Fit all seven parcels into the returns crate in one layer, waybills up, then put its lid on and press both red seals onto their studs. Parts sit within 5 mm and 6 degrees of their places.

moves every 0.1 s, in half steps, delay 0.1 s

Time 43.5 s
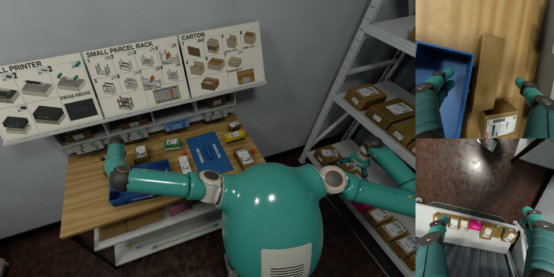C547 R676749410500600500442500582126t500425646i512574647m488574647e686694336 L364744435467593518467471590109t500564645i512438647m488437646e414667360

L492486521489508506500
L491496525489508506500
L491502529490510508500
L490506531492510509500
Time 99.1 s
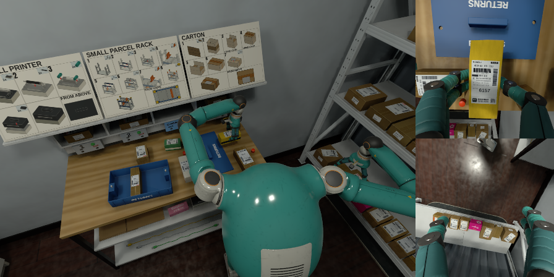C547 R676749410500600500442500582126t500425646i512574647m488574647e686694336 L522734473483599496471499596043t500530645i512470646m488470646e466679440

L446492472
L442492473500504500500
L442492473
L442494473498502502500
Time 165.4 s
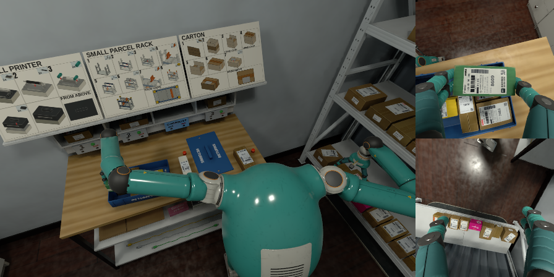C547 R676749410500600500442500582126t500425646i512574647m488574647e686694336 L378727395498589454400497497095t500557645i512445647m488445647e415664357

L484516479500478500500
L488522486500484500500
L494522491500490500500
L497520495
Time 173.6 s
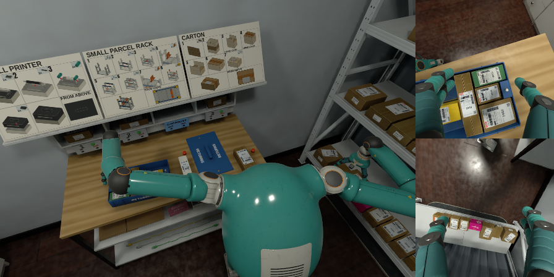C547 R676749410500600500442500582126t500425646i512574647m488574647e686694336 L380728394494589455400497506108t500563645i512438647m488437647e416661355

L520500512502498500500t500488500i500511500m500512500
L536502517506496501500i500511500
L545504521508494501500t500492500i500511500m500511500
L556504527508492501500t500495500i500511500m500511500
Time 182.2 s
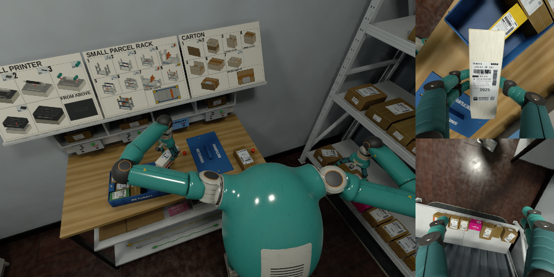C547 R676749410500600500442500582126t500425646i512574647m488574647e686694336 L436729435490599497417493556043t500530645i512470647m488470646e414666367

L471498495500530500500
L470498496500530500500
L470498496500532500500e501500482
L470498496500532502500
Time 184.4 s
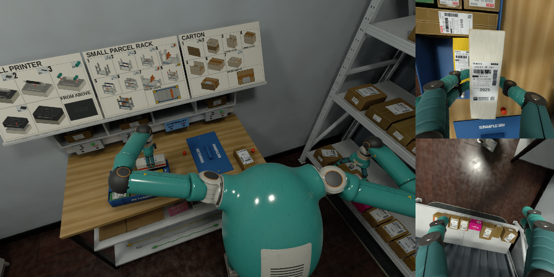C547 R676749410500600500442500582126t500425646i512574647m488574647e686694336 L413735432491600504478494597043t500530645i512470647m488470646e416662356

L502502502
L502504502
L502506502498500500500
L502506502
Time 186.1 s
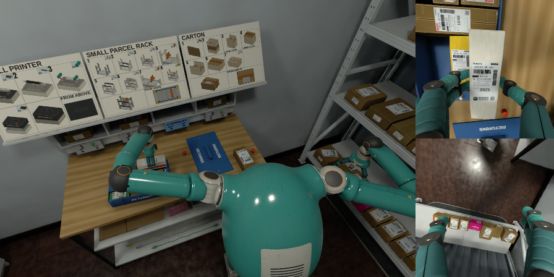C547 R676749410500600500442500582126t500425646i512574647m488574647e686694336 L413738432491600504479495598043t500530645i512470647m488470646e415663358

L502508500
L502508500
L500508500
L498508500
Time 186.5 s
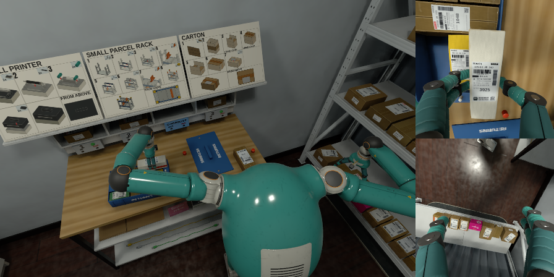C547 R676749410500600500442500582126t500425646i512574647m488574647e686694336 L414740433491600503479495598043t500530645i512470647m488470646e415663358

L498508500
L500508498
L500508498
L500508498
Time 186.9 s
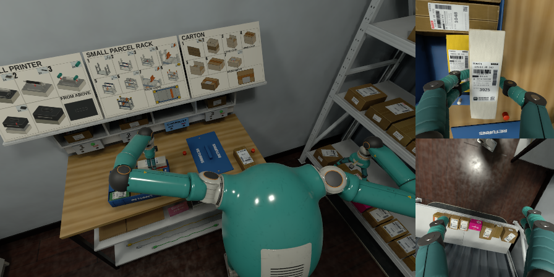C547 R676749410500600500442500582126t500425646i512574647m488574647e686694336 L413742432491600504479495598043t500530645i512470647m488470646e415664358

L500508500
L502508500
L502508500
L500508500
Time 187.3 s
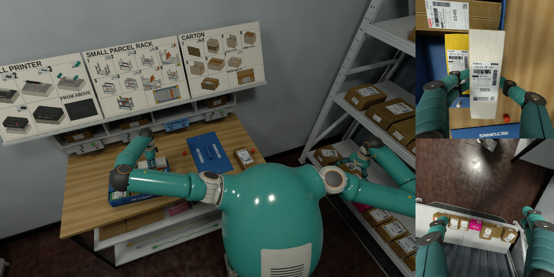C547 R676749410500600500442500582126t500425646i512574647m488574647e686694336 L413744432491600503479495598043t500530645i512470647m488470646e415664359

L500510500
L500508500
L500506500
L500504502
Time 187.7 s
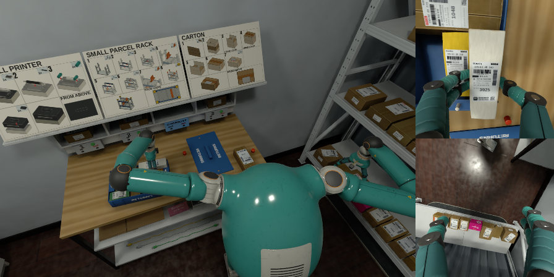C547 R676749410500600500442500582126t500425646i512574647m488574647e686694336 L413746432491600503479495598043t500530645i512470647m488470646e415664359

L500504502
L500502500
hold
hold
Lt500486496i500512497m500512497
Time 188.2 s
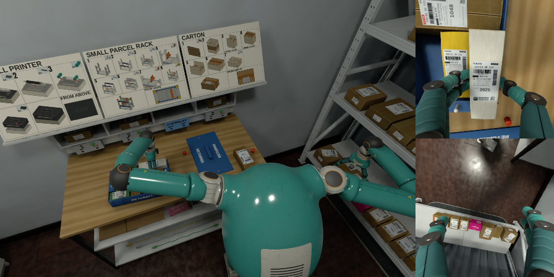C547 R676749410500600500442500582126t500425646i512574647m488574647e686694336 L413747433491600503479495598043t500530645i512470647m488470646e415664360

Lt500499500i500500501m500500501
L500502500t500501500i500499500m500498500
Lt500502500i500497500m500497500
Lt500503500i500496500m500496500
Lt500507500i500492500m500491501
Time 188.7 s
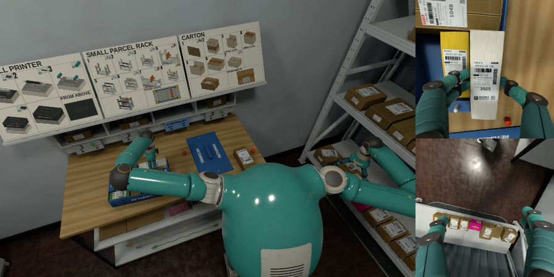C547 R676749410500600500442500582126t500425646i512574647m488574647e686694336 L413747433491600503479495598048t500533645i512467647m488469646e415664360

Lt500508500m500489501
Lt500505500m500488500
Lm500489500
Lt500501500m500491500
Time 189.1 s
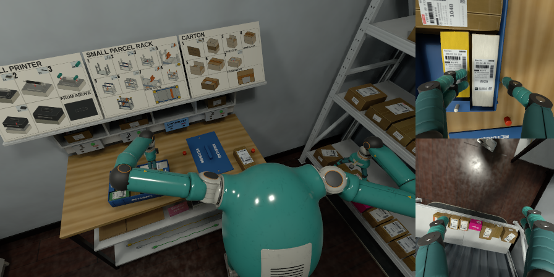C547 R676749410500600500442500582126t500425646i512574647m488574647e686694336 L413747433491600503479495598062t500540645i512461647m488461646e415664360

Lm500493500
Lm500495501
hold
Lm500497501
L500498500m500498501
L500494500500500500500
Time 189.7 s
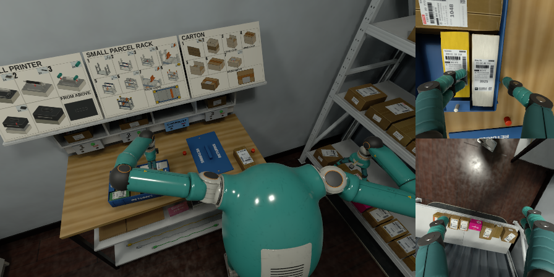C547 R676749410500600500442500582126t500425646i512574647m488574647e686694336 L413747433491600503479495598065t500541645i512460647m488457646e415664360

L500484500
L500476500m500504500
L502468500500504500500m500505500
L506464499500508500500
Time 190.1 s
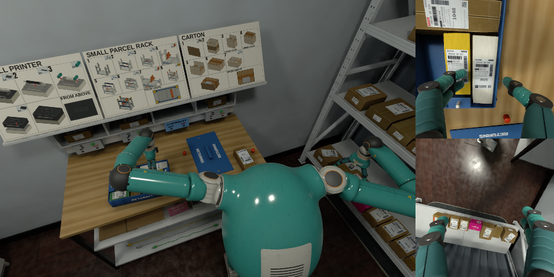C547 R676749410500600500442500582126t500425646i512574647m488574647e686694336 L413744432491600503479495598066t500541645i512460647m488456647e415664359

L510460500500512500500
L516460499500518500500
L521464498500520500500
L517470497500516500500e500502490
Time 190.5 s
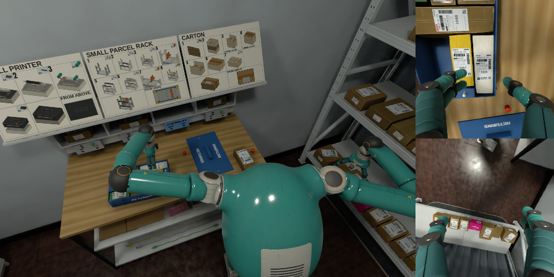C547 R676749410500600500442500582126t500425646i512574647m488574647e686694336 L416735432492600504488495599064t500541645i512460647m488460647e416662357

L513476498500514500500
L509482498498512500500
L504490499
L502496500500502500500
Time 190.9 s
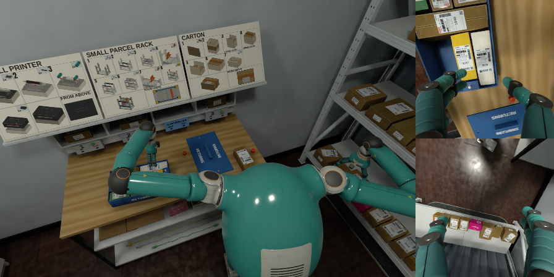C547 R676749410500600500442500582126t500425646i512574647m488574647e686694336 L419730432492600505499495600064t500541645i512460647m488460647e416662355

hold
hold
L512500500500504500500t500504500i500496499m500496499
L526500503500508500500t500513500i500487499m500488499
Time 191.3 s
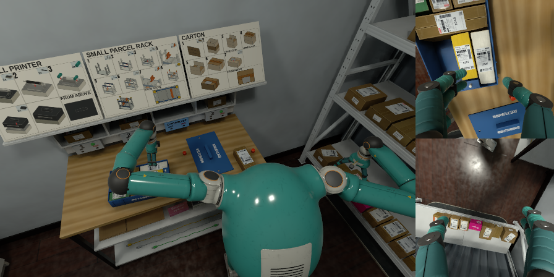C547 R676749410500600500442500582126t500425646i512574647m488574647e686694336 L419729432492600505500495600064t500541645i512460647m488460647e416662355

L542500506498512500500t500515500i500485500m500485500
L554502506498516500500
L572504507498522500500
L586506510498526500500
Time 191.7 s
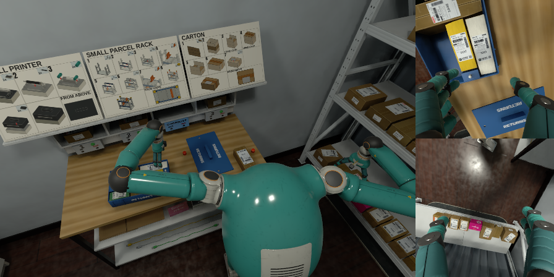C547 R676749410500600500442500582126t500425646i512574647m488574647e686694336 L429730433493600505511496599093t500555645i512446647m488445647e415663357

L592506511498526502500
L594504511498526500500
L593502513498526500500
L591502515496526499500
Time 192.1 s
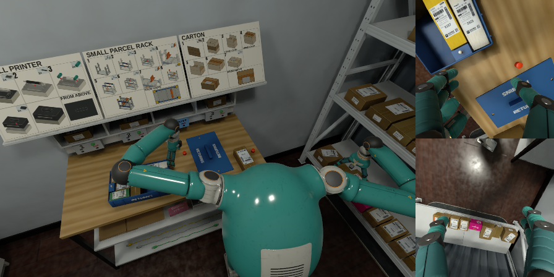C547 R676749410500600500442500582126t500425646i512574647m488574647e686694336 L449731435493600505530498595094t500556645i512445647m488445647e414666367

L589502515496526499500
L589502513498528500500e513520584
L591502513498528502500
L594504511498526502500
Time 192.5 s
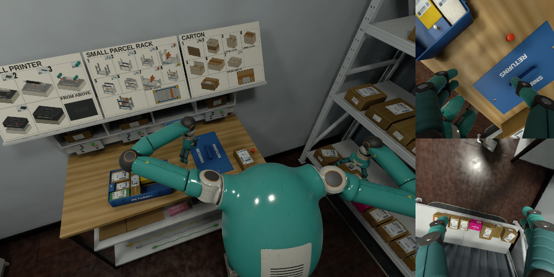C547 R676749410500600500442500582126t500425646i512574647m488574647e686694336 L468731437493600504548500588094t500556645i512445647m488445647e415672384

L591506513498526500500
L589506513498526500500
L589504513496526499500
L591502513496526499500e559510588
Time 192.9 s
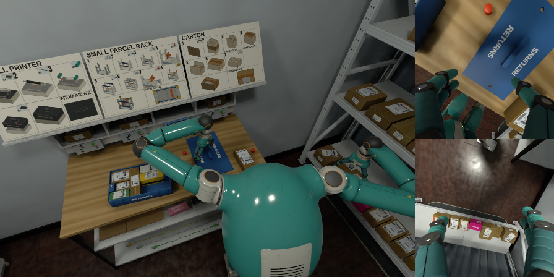C547 R676749410500600500442500582126t500425646i512574647m488574647e686694336 L488732440493600504564502577095t500556645i512445647m488445647e422677404

L591502513498526500500
L591504513500526500500
L592506511498526500500
L592506511498526500500
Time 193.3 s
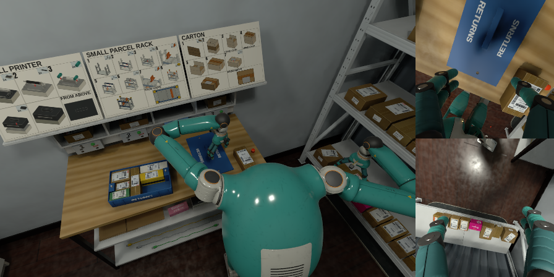C547 R676749410500600500442500582126t500425646i512574647m488574647e686694336 L508733442493600503578503562095t500556645i512445647m488445647e436679423

L589510513498526500500
L587516512498526500500
L586526510498524500500
L580534505500522500500
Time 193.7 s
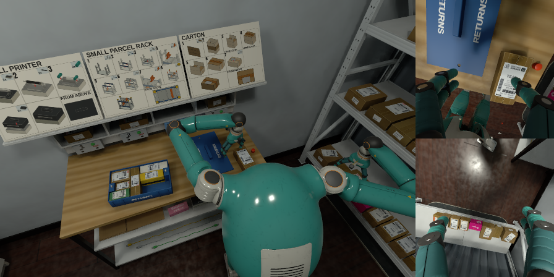C547 R676749410500600500442500582126t500425646i512574647m488574647e686694336 L527735444493600502589505546095t500556645i512445647m488445647e454683436

L571534503500518500500
L557530502500514500500
L542524502500510500500
L530518502500506500500e531502508
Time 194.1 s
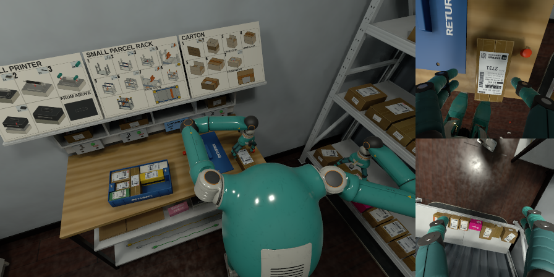C547 R676749410500600500442500582126t500425646i512574647m488574647e686694336 L541742445493600503594506535095t500556645i512445647m488445647e469687442

L518508503
L506502501502502498500
hold
L498500500
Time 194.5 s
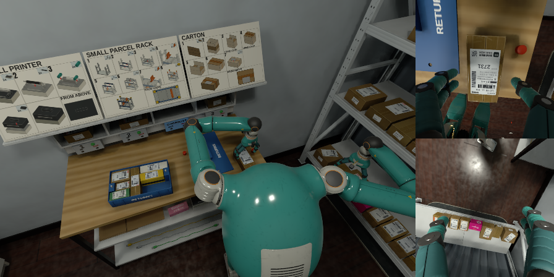C547 R676749410500600500442500582126t500425646i512574647m488574647e686694336 L544744445493600504594505533095t500556645i512445647m488445647e473688443

hold
L500502498
L500506498
L500512500
L500516500
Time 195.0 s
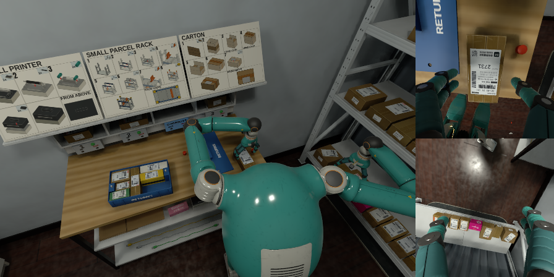C547 R676749410500600500442500582126t500425646i512574647m488574647e686694336 L544745445493600504594505533095t500556645i512445647m488445647e473688443

L500520500
L500522498
L501522496
L500522498
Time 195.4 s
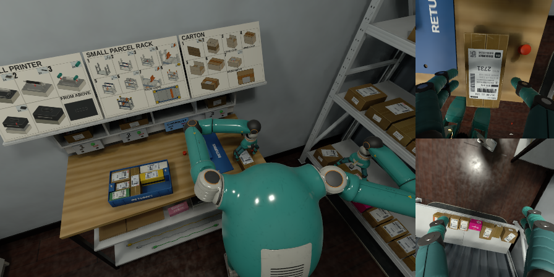C547 R676749410500600500442500582126t500425646i512574647m488574647e686694336 L544749445493600504594505533095t500556645i512445647m488445647e473690443

L500520500
L500518500
L500514500
L500510500
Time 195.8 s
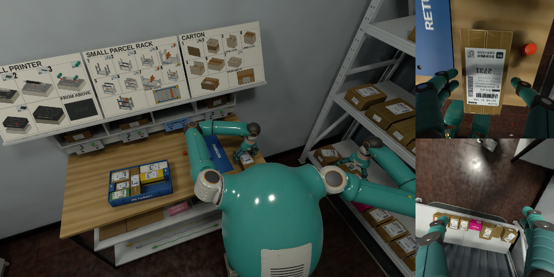C547 R676749410500600500442500582126t500425646i512574647m488574647e686694336 L544753445493600503594505533095t500556645i512445647m488445647e473693443

hold
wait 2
Lt500494500i500504500m500504500
hold
Li500504500m500504500
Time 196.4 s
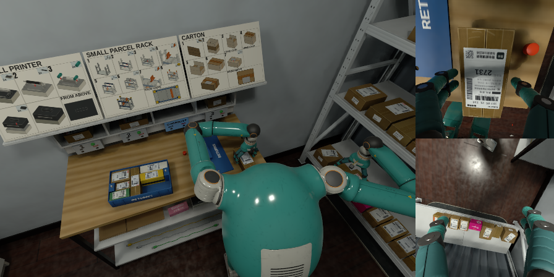C547 R676749410500600500442500582126t500425646i512574647m488574647e686694336 L544754445493600504594505533093t500555645i512445647m488445647e473694443

Li500504500m500504500
Li500504500m500504500
Lt500499500i500505500m500504500
Lt500497500i500505500m500504500
Lt500497500i500505500m500504500
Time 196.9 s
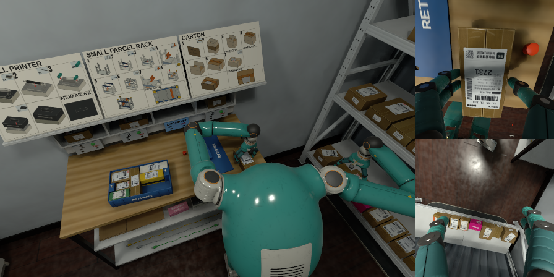C547 R676749410500600500442500582126t500425646i512574647m488574647e686694336 L544754445493600504594505533082t500550645i512452647m488451647e473694443

Lt500497500i500505500m500504500
Lt500497500i500499500m500505500
Lt500497500i500499500m500505500
Lt500497500m500500499
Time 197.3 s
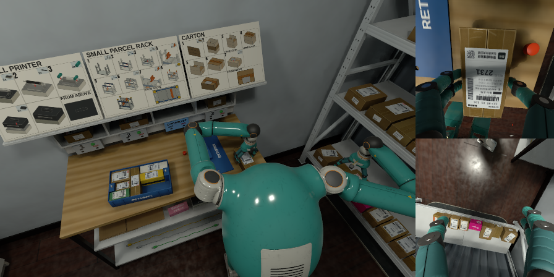C547 R676749410500600500442500582126t500425646i512574647m488574647e686694336 L544754445493600504594505533074t500547645i512455647m488456647e473694443

Lt500497500m500499500
Lt500496500i500505500m500505500
Lt500485499i500513499m500515499
Lt500474495i500521497m500522497
Lt500471494i500522497m500523496
Lt500469493i500524496m500525496
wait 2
L498492500
L496484501
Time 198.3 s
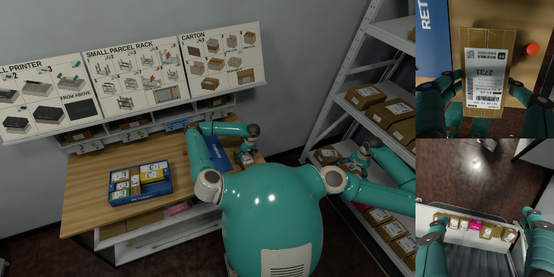C547 R676749410500600500442500582126t500425646i512574647m488574647e686694336 L544754445493600504594505533069t500543645i512457646m488457647e473694443

L496474501
L494466501
L487460502500496502500
L480460500500494502500
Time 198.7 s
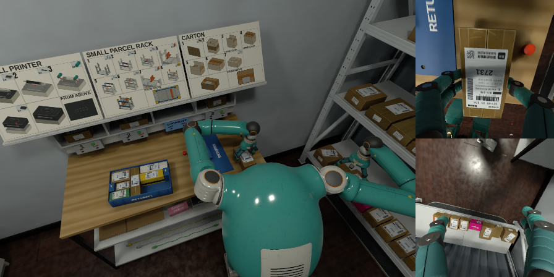C547 R676749410500600500442500582126t500425646i512574647m488574647e686694336 L543750445493600504594505533069t500543645i512457646m488457647e472691443

L470464496500492500500
L463472493500488500500
L455480492498486500500
L450486495500484500500
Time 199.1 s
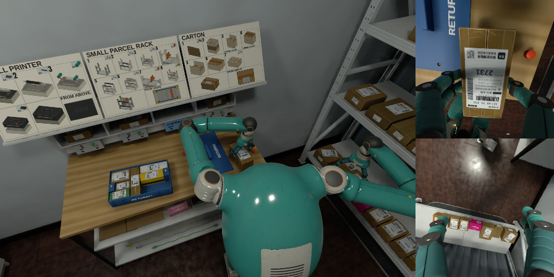C547 R676749410500600500442500582126t500425646i512574647m488574647e686694336 L537742444493600503592506539069t500543645i512457646m488457647e466687441

L446488494500482500500
L446488494500482500500
L446490494500484500500
L447490492500484502500
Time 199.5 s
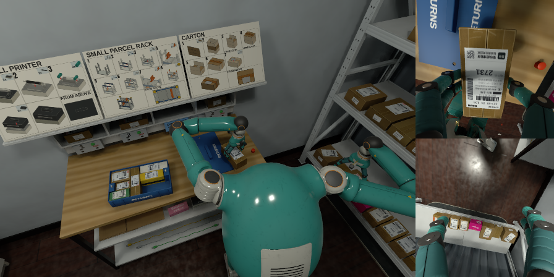C547 R676749410500600500442500582126t500425646i512574647m488574647e686694336 L526740443493600502586505550069t500543645i512457646m488457647e455685436

L447488492500482502500
L449488492500482500500
L449490490500482500500
L447490488500482500500
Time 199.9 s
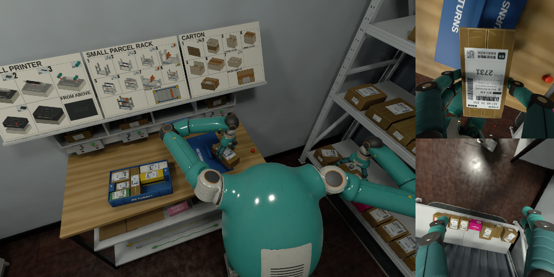C547 R676749410500600500442500582126t500425646i512574647m488574647e686694336 L514738442492600501579505561069t500543645i512457646m488457647e445684430

L449488489500482500500e455482459
L451488489498482502500e457478459
L452488487498480502500e459482458
L450488485500480500500
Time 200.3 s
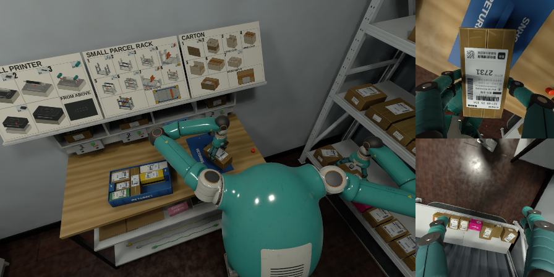C547 R676749410500600500442500582126t500425646i512574647m488574647e686694336 L503736439492600500570506571069t500543645i512457646m488457647e435680421

L448488482502480500500
L449492480500480502500
L451492481500478502500
L451492479500478500500
